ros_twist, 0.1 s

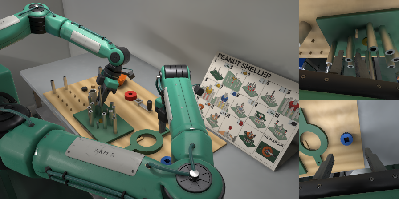R 483 -382 150, 0 0 -100, -17 -98 0, 70. L 514 8 92, -39 20 -90, -46 -89 0, 25. Camera -71 -777 723, 63 55 -54, 66 -75 1

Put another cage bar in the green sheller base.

right_twist: {linear: {x: 0.000, y: 0.000, z: 0.000}, angular: {x: 0.00, y: 0.00, z: 0.00}}
right_gripper: {position: 0.070}
left_twist: {linear: {x: 0.006, y: -0.008, z: 0.080}, angular: {x: 0.00, y: 0.00, z: 0.00}}
left_gripper: {position: 0.025}
